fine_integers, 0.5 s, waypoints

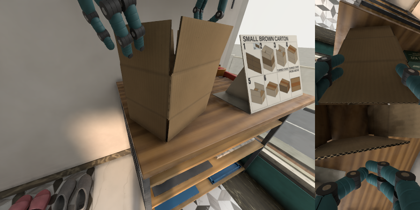R 648 -184 287, 18 16 -97, 72 65 24, 0, tips 0 -7 145, 12 5 146, -12 5 147. L 430 54 248, 24 -32 -92, 79 62 -1, 81, tips 0 53 145, 12 -43 146, -12 -46 146. Base. Head -3 32. Camera 197 -5 256, 85 -4 -53, -5 -100 0
64786,-18427,28721,12352,27598,3358,0,0,-720,14509,1151,514,14648,-1151,451,14666,42957,5370,24764,12090,24864,-2583,8118,0,5344,14547,1152,-4346,14618,-1151,-4621,14636,0,0,0,-519,5577

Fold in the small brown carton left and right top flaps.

64608,-18284,26250,12358,27565,3343,0,0,1863,12891,1152,-1620,13482,-1151,-1687,13545,43744,4437,25982,11450,25362,-2227,6325,0,4393,14546,1151,-3408,14619,-1152,-3689,14636,-9,-12,0,-523,5576
